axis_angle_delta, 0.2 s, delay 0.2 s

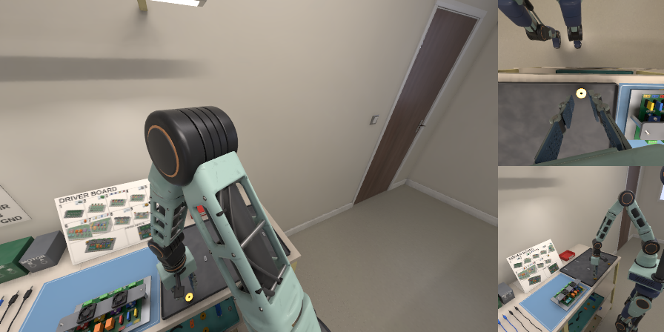R 352 169 64, 0 0 -100, -27 96 0, 35. Base. Camera 1 96 742, 78 -38 -51, -44 -90 0

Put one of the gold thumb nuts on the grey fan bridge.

position: 0.0 0.0 -2.2
base: 0.0 0.0 0.0
